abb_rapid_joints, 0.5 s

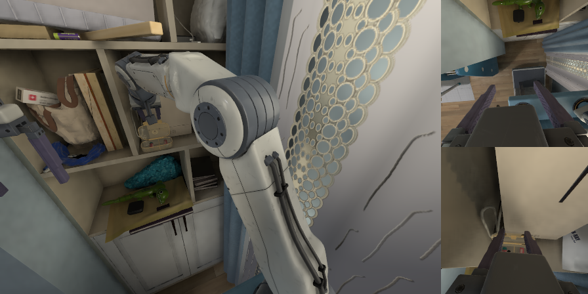R joints -24 21 70 -23 48 34, 859 -2 118, 72 0 -69, 0 -100 0, 40. L joints 5 -5 88 0 97 -5, 572 211 119, 0 0 -100, 0 -100 0, 80. Torso joints 760. Camera 244 -34 324, 79 -32 -52, -37 -93 0
T_ROB_R: MoveAbsJ [-24.3,21.0,69.6,-23.4,48.4,33.6], vmax, fine, tool0;
T_ROB_R: g_MoveTo 40.1;
T_ROB_L: MoveAbsJ [5.1,-4.7,87.5,0.0,97.2,-5.1], vmax, fine, tool0;
T_ROB_L: g_MoveTo 80.0;
Set_torso [759.8];

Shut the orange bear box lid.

T_ROB_R: MoveAbsJ [-24.2,22.1,68.4,-23.7,47.7,33.8], vmax, fine, tool0;
